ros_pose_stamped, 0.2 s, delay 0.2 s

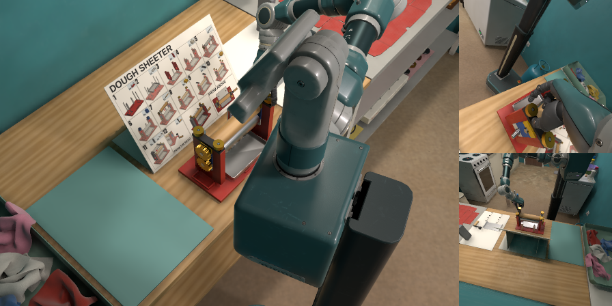R 257 -477 196, -1 0 -100, -24 97 0, 14, tips 1 26 124, 29 65 125, 6 44 69, -10 42 61, -22 41 55. Base. Camera -39 460 1220, 25 -55 -80, -91 -41 0
pose: {position: {x: 0.2570, y: -0.4770, z: 0.1957}, orientation: {x: 0.120, y: -0.993, z: -0.001, w: 0.003}}
gripper: {position: 0.0139}
thumb: {thumb_x: 0.0006, thumb_y: 0.0257, thumb_z: 0.1243}
index: {index_x: 0.0293, index_y: 0.0647, index_z: 0.1255}
middle: {middle_x: 0.0064, middle_y: 0.0444, middle_z: 0.0690}
ring: {ring_x: -0.0098, ring_y: 0.0423, ring_z: 0.0610}
little: {little_x: -0.0218, little_y: 0.0408, little_z: 0.0552}
base: {forward: 0.0000, left: 0.0000, turn_left: 0.000}

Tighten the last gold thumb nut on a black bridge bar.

gripper: {position: 0.0000}
thumb: {thumb_x: 0.0073, thumb_y: 0.0392, thumb_z: 0.1234}
index: {index_x: 0.0257, index_y: 0.0507, index_z: 0.1230}
middle: {middle_x: 0.0064, middle_y: 0.0444, middle_z: 0.0686}
ring: {ring_x: -0.0098, ring_y: 0.0423, ring_z: 0.0611}
little: {little_x: -0.0215, little_y: 0.0408, little_z: 0.0549}
